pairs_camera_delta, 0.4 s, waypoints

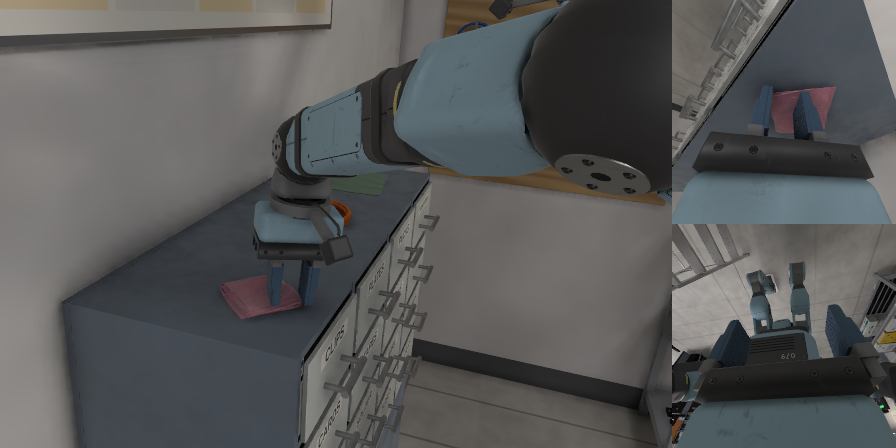R 303 -180 768, -6 93 35, 32 -32 89, 94. L -55 79 700, -14 94 33, -96 -4 -29, 28. Camera 1446, 6 -93 -35

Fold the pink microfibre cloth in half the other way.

R: position x=+1 y=+0 z=+0 | L: position x=+4 y=-59 z=-25 rotation rx=+0.5 ry=+1.0 rz=-2.6 grip=+25
